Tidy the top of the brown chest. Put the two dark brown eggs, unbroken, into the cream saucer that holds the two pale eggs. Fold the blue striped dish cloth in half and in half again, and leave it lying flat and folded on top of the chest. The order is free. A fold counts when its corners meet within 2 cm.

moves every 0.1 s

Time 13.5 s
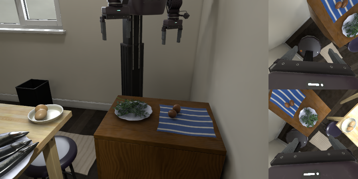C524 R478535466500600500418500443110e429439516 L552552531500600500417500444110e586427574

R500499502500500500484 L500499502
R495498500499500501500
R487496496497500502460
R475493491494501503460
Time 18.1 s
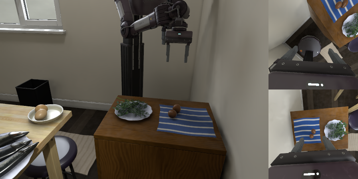C524 R545558453496596473402500517066e491532531 L552552531500600500418500443110e586427573

R500505502e504503497 L500505502e500507499
R500510501e504509497 L500511501e500513500
R501515501e502515497 L500516501e501518500
R501520501e500518497 L501520501e501522499
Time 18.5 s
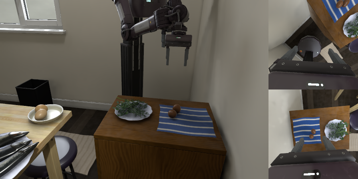C524 R545563453495596473402500517066e492537531 L552557531500600500418500443110e586432573

R500524501e499520498 L501524501e500525497
R500523502e499520498 L500524501e500524498
R500521502e500519498 L500522502e500523498
R500520501e500518498 L500520502e500522499
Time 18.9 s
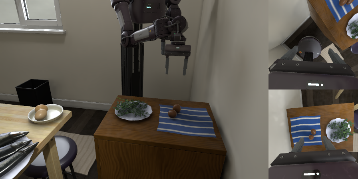C524 R545574453495596473402500517066e491546531 L552568531500600500418500443110e586442573

R500518501e501518497 L500518502e500520500
R500518502e501518498 L500518501e500521500
R500519502e500518498 L500519501e500522499
R500518501e500518498 L500519501e500521499
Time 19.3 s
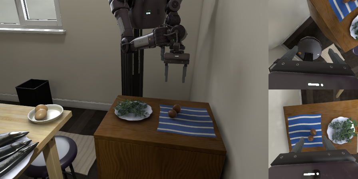C524 R545583453496596473402500517066e491555531 L552577531500600500418500443110e586451572

R500518501e501518497 L500519501e500521499
R500518501e501518498 L500519501e500521500
R500518502e501519498 L500519501e501521500
R500519502e500519498 L500519502e501521500
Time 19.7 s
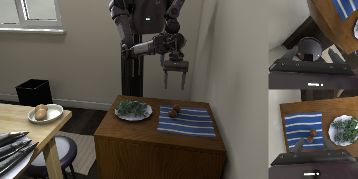C524 R545591452496596473402500517066e491564531 L552584531500600500418500443110e586460572

R501518501e501518498 L500518502e501520500
R500518501e501518497 L500518501e500521500
R500519501e501519498 L501519501e500521499
R500518501e501519498 L501519501e500521500
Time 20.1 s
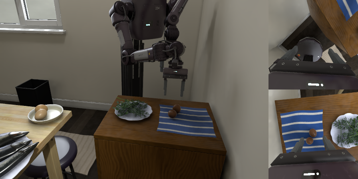C524 R545600453495596473402500517066e492573531 L552593531500600500418500443110e586469573

R500514501e502518498 L500515501e501519501
R500509502e503514498 L500510501e501514502
R500504502e502506498
Re500500498
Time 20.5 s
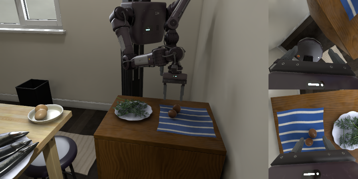C524 R545606453495596473402500517066e492580531 L552599531500600500417500444110e586474574

L500500502
hold
hold
R501506499501500500500
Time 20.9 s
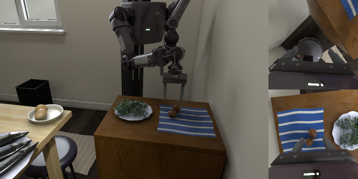C524 R545606453496596473402500517066e492579531 L552599531500600500418500443110e586474573

R501513497501499500500
R500521495501498500500
R500526495501498500497
R500527496
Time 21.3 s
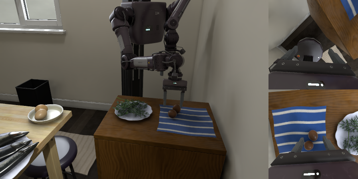C524 R545615450496597475401500515066e490579529 L552599531500600500418500443110e586474573

R500525497500499500500
R500521498
R500515499
R499508500500500500497
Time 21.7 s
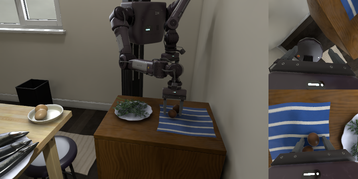C524 R545624449496597476401500515063e488578528 L552599531500600500417500443110e586474573

hold
hold
R501499502500500500497
hold
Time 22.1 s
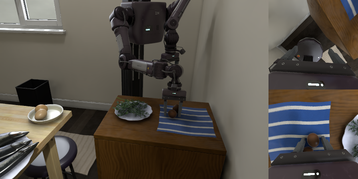C524 R545625449496597476401499514058e487578528 L552599531500600500417500443110e586474573

R500499501500500500497
hold
R500498501500500500497
hold
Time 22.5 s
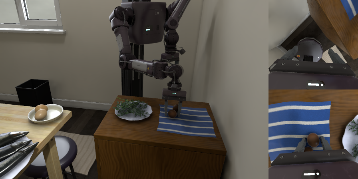C524 R545625449496597476401499515051e488578527 L552599531500600500418500443110e586474573

R500499501500500500497
hold
R500499501499500500497
hold
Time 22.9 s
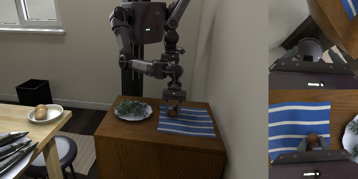C524 R545625448496597476401499515046e487578527 L552599531500600500418500443110e586474573

R500499502500500500497
hold
R500499501500500500497
R500499501
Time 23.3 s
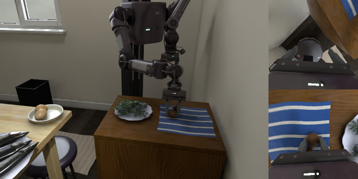C524 R545625449496597476401500515040e487578528 L552599531500600500417500443110e586474573

R500499501500500500497
hold
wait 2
R500491502
R500480501
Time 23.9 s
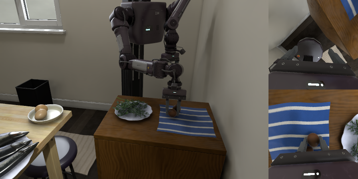C524 R545623449496597476401499514040e488578528 L552599531500600500418500443110e586474573

R498465500499501500500
R493454500498502499500
R480456498495503497500
R465465495491505495500
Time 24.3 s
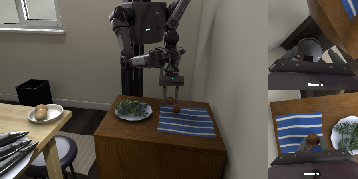C524 R541607448498596472402503517040e490579530 L553599531500600500418500443110e586474573

R454476492489507493500
R449485491488508492500
R448489492488508493500
R448490492488508494500
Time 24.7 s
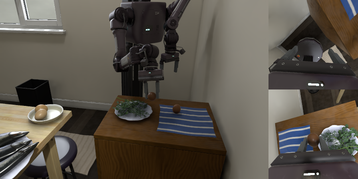C524 R516599443505588454406520527040e478586539 L552599531500600500417500444110e586474573

R447491492490508495500
R447492493493508496500
R446493494496509498500
R445495495498509500500
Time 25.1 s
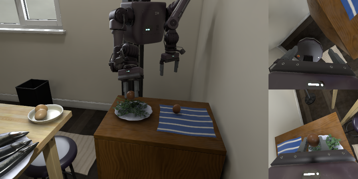C524 R492596439503584445411527537040e471589546 L552599531500600500418500443110e586474573

R445496495500509502500
R445497496503509503500
R445497496504509504500e493494485
R445498496505509504500
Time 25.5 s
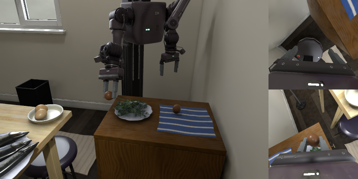C524 R467595437492586449416522550040e469588543 L552599531500600500418500443110e586474573

R444498497505509504500
R444497497505509504500
R444497497505509505500
R445497497505509505500
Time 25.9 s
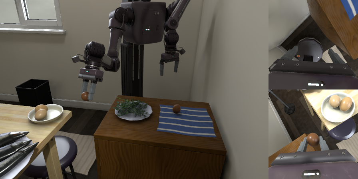C524 R442595434480589458423512562040e462584537 L552599531500600500418500443110e586474573

R445498497505509504500
R445497497505509504500
R446497497504509504500
R450497498504509504500
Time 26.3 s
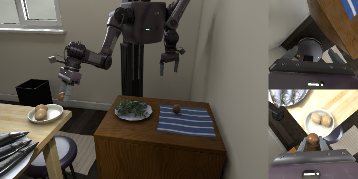C524 R420595432471590467430504572040e450578531 L552599531500600500418500443110e586474573

R462497499503507503500
R476498500502504502500
R489498501
hold
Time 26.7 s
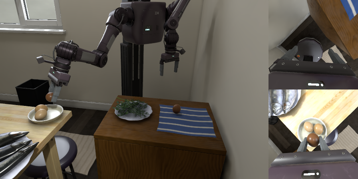C524 R408594431466590473436499577040e444574528 L552599531500600500418500443110e586474574

hold
hold
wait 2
R501503502501498501500
R501508502502496502500
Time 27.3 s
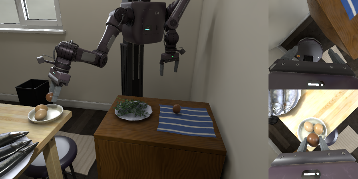C524 R408595432466590473435498576040e444574529 L552599531500600500418500443110e586474574

R501515503502495502500
R501519503502494501500
R501521502
R501519501500498501500
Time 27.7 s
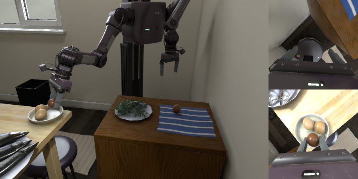C524 R409603432466590473430494571040e442575531 L552599531500600500418500443110e586474574

R500514502
R500509502500500500508
R501504501
hold
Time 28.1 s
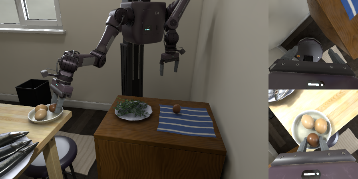C524 R409608432466590473429494570040e441575533 L552599531500600500417500443110e586474573

hold
hold
hold
hold
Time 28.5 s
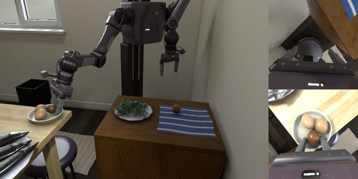C524 R409609432466590473429494570048e441575533 L552599531500600500418500443110e586474573

hold
hold
hold
hold
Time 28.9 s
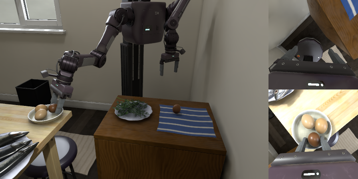C524 R409608432466590473429494570048e441575533 L552599531500600500418500443110e586474573

R501491502
R502482503
R506468504
R512460504500499500504
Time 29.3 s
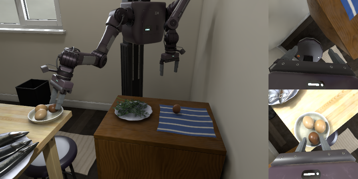C524 R410601433466590473429494570048e443575531 L552599531500600500418500443110e586474574

R527469506499496500500
R542484507499492501508
R550494506499490501500e521511504
R552500506498490501504e520511506
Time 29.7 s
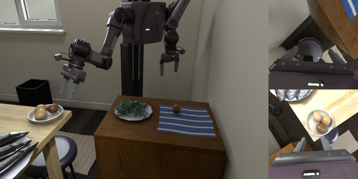C524 R423592435467589469423494564056e452579532 L552599531500600500418500443110e586474573

R552502506498490501500
R552502506498489501503
R551502507498489500500
R551503508499489500500
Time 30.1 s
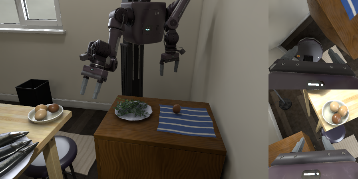C524 R449593438473588461413495549063e459584537 L552599531500600500417500443110e586474574

R552503508500489500500
R552504509500489499503
R552504510500489499500
R551504510501489499500
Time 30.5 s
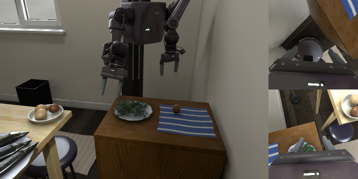C524 R472596441480588456406495534066e465587541 L552599531500600500418500443110e586474574

R551505511501489499500
R551505512502489498500
R551506513502489498500
R552506513502488498500e518500500
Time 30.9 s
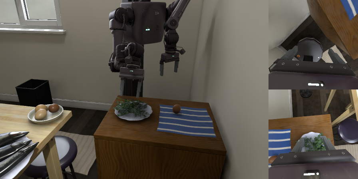C524 R495598446489589456402496517066e471588542 L552599531500600500418500443110e586474573

R551506514502488498500e519499499
R551505514502489498500
R551505513502488499500
R551506513502488499500
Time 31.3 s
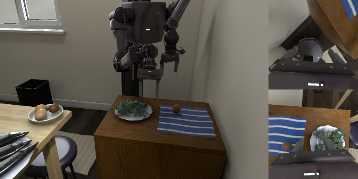C524 R515601451497590458400498502066e478587542 L552599531500600500418500443110e586474573

R551506514502489498500
R550506514502489498500
R549505513502489498500
R546504512502489498500
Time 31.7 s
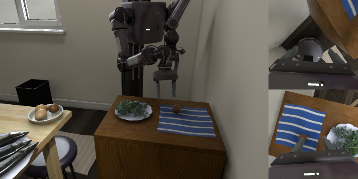C524 R540604458507592461402501482066e485586540 L552599531500600500418500443110e586474573

R534503510501492499500
R522502507501495499500
R510500504
hold
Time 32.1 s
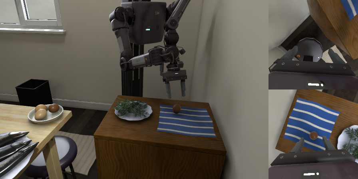C524 R551606461512593464404502474066e488584539 L552599531500600500418500443110e586474573

hold
hold
R500506500
R501513498
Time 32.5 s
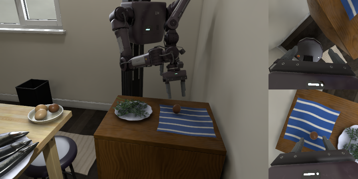C524 R551606461512592464404502474066e487584539 L552599531500600500417500444110e586474573

R501520497
R502525496500500500497
R502526496
R502523496
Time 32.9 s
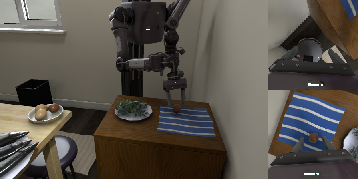C524 R552618459512593464403502474066e482584535 L552599531500600500418500443110e586474573

R501519498
R500514499500500500497
R500507500
hold
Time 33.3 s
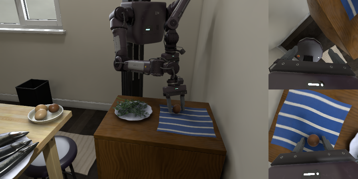C524 R552624457512593464403502474060e479583533 L552599531500600500418500443110e586474573

R501499501
R501499501500500500497
hold
R500499501499500500497
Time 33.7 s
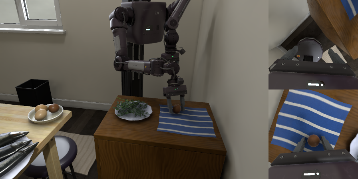C524 R552624457512593465403502474057e479583533 L552599531500600500418500443110e586474573

hold
R500499501500500500497
R500498501
R500498501500500500497
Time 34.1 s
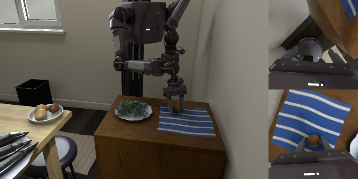C524 R552624457512593464403502474051e479583533 L552599531500600500418500443110e586474573

hold
R500499502500500500497
hold
R500499501500500500497
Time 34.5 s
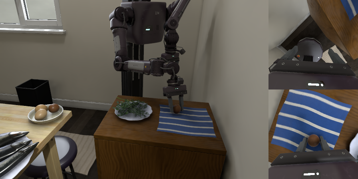C524 R552624457512593464403502474045e479583533 L552599531500600500418500443110e586474573

hold
R500499501500500500497
hold
R500499501500500500497
hold
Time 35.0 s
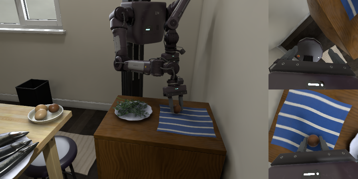C524 R552624457512593464403502474040e479583533 L552599531500600500418500443110e586474573

hold
R500491501
R500480501
R498466500499501500500
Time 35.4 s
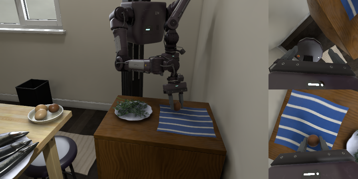C524 R552621457512593465403502474040e481583534 L552599531500600500417500443110e586474573

R494455499499502500500
R481456494498507500500
R467464489497512499500
R456476485496515498500e491502499
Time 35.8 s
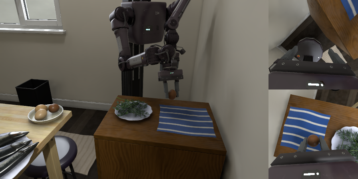C524 R542601453508591460401503487040e486584537 L552599531500600500418500443110e586474573

R451486483495516498500e481502497
R448490482494517499500e473502497
R449490482494517499500e472501496
R449490483495517498500e475499497
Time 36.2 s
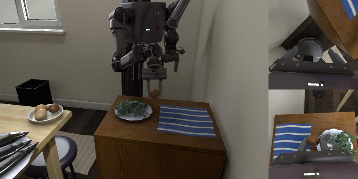C524 R519597444499587451401506512040e476585537 L552599531500600500417500443110e586474573

R449491484496517498500e477498498
R448492485497516498500e481498498
R448493486497516497500e485499498
R448494487499516496500e489498497
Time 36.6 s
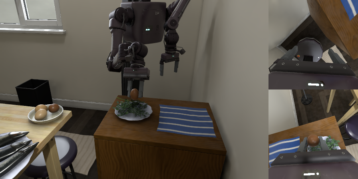C524 R495594437491586449408512536040e468585537 L552599531500600500418500443110e586474573

R448495488500516496500e493497496
R449497489501515495500e496496494
R449497489502514495500e498496491
R449497489503514494500
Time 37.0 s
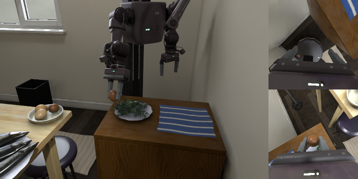C524 R472594431487588454419517557040e466584535 L552599531500600500417500443110e586474573

R448498490503515494500
R448498490503515495500
R448498490503515495500
R448497490503515494500
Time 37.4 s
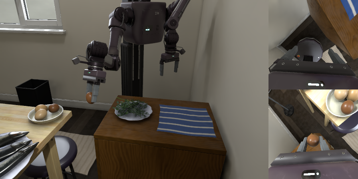C524 R449594426486592463437520575040e464580528 L552599531500600500417500443110e586474574

R449497490502515494500
R449497490502515495500
R449497490503515495500
R450497490502514495500
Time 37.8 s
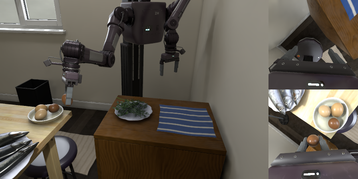C524 R426593420486595470457521588040e456572519 L552599531500600500418500443110e586474574

R454498491502513495500
R465498494501510496500
R478497496501507498500
R490498499
